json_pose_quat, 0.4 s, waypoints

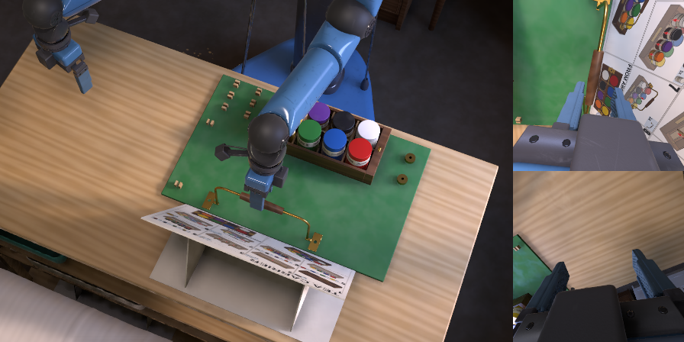R 602 -302 234, 0 0 -100, -20 -98 0, 94. L 629 190 162, 14 1 -99, 98 11 14, 40. Base. Camera 1191 489 1614, -38 -21 -90, -48 88 0
{"right": {"position": [0.602, -0.302, 0.234], "rotation": [0.002, 0.995, -0.103, 0.001], "gripper": 0.094}, "left": {"position": [0.629, 0.190, 0.162], "rotation": [0.047, 0.667, 0.742, 0.053], "gripper": 0.040}, "base": [0.000, 0.000, 0.000]}

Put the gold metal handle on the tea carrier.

{"right": {"position": [0.602, -0.302, 0.233]}, "left": {"position": [0.629, 0.191, 0.094], "rotation": [0.048, 0.670, 0.739, 0.053]}}
